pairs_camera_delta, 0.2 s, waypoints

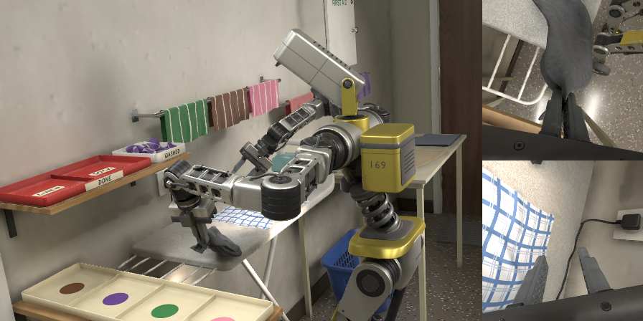R -12 61 1894, -66 74 8, -74 -63 -24, 40. L -101 206 1444, 23 82 52, 92 -1 -40, 5. Base. Camera 1513, -10 -97 -24

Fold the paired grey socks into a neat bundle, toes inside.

R: position x=+0 y=+0 z=+0 | L: position x=-2 y=+6 z=-3 rotation rx=-0.2 ry=+1.7 rz=+1.0 grip=-5 | base forward=+0 left=+0 turn_left=+0.0
